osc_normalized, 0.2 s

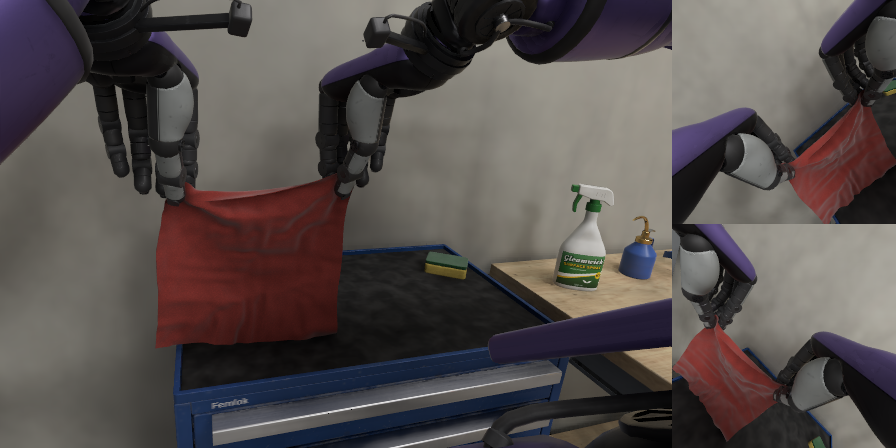R 667 329 272, 23 6 -97, 93 27 24, 0, tips 26 73 218, 37 93 221, 7 89 220, -22 88 213, -48 91 191. L 665 575 271, 23 -4 -97, -96 15 -23, 0, tips 26 -70 218, 37 -93 221, 7 -89 218, -22 -88 213, -48 -92 191. Camera 12 541 431, 90 -29 -32, -29 -96 5

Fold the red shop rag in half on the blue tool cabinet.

[0.170, 0.004, -0.120, 0.000, 0.000, 0.000, 1.00, 0.000, 0.000, 0.000, 0.000, 0.000, 0.000, 0.000, 0.000, 0.000, 0.000, 0.000, 0.000, 0.000, 0.000, 0.000, 0.170, 0.001, -0.124, 0.000, 0.000, 0.000, 1.00, 0.000, 0.000, 0.000, 0.000, 0.000, 0.000, 0.000, 0.000, 0.000, 0.000, 0.000, 0.000, 0.000, 0.000, 0.000]
